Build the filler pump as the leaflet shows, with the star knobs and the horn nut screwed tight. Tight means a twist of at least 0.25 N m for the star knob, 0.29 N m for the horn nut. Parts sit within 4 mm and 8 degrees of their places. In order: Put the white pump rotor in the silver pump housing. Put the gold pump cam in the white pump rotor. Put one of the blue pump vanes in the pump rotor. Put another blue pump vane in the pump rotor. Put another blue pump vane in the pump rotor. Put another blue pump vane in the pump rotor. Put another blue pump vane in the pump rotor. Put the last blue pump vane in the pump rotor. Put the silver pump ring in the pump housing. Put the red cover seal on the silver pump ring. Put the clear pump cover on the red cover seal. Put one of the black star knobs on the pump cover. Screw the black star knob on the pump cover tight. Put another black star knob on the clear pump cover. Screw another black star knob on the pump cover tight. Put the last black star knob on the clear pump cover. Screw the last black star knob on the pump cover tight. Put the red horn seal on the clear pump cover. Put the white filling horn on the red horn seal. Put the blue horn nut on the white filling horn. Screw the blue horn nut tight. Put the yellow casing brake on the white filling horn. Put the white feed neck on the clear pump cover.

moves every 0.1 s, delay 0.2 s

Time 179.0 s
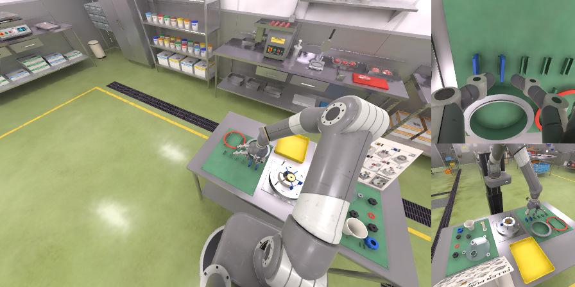C553 R562714371493600504414492550024t500475676i530624657m500522678r470625657e581567310

R499510500
R499510500
R500507500
R500504500
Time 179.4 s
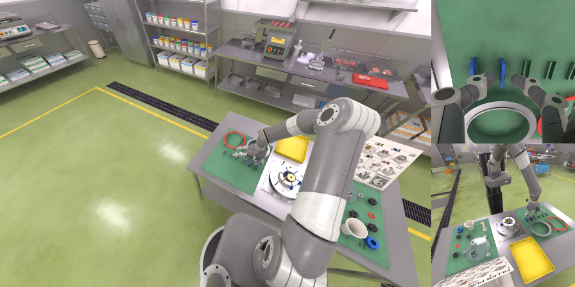C553 R561719370493600504414492550024t500475676i530624657m500522678r470625657e581570313

hold
hold
hold
Rt500505500m500495500
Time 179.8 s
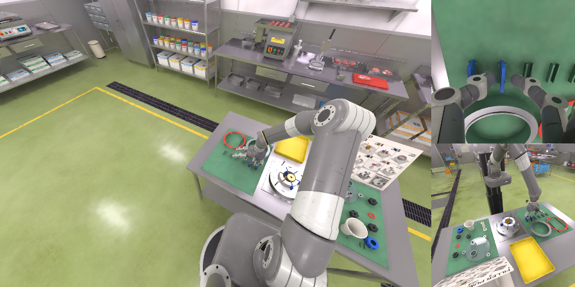C553 R561721370493600504414492550024t500475676i530624657m500522678r470625657e581571313

hold
Rt500505500m500495500
Rt500505500m500495500
Rt500505500m500495500
Rt500505500m500495500
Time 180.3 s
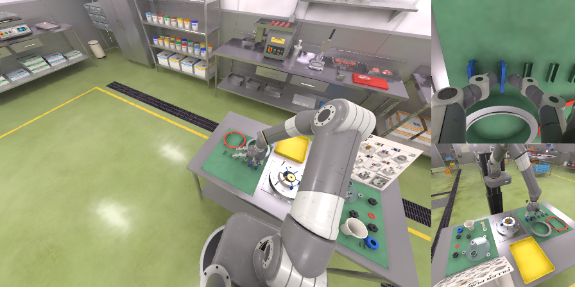C553 R561721370493600504414492550014t500480676i530624657m500517678r470625657e581571313

Rt500505500m500494500
Rt500505500m500494500
Rt500501499m500498499
Rt500504498i500498502m500493497r500498502
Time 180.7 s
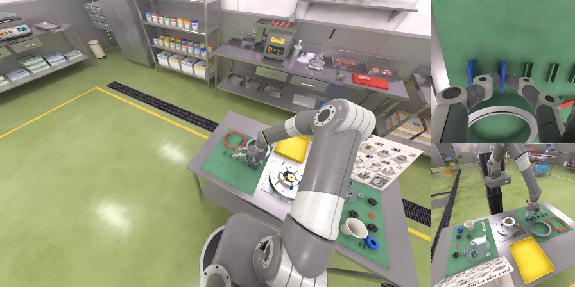C553 R561721370493600504414492550003t500485676i530624657m500512679r470625657e581571313

Rt500507496i500493506m500488494r500494506
Rt500510496i500493506m500485493r500493506
Rt500509496i500492506r500492506
Ri500492506r500492506
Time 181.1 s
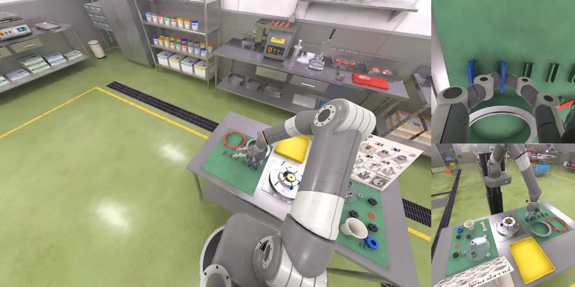C553 R561721370493600504414492550001t500486675i530620661m500510678r470621660e581571313

Ri500492506r500492506
Ri500492505r500492505
Ri500492505r500492505
R500498500i500492505r500492505
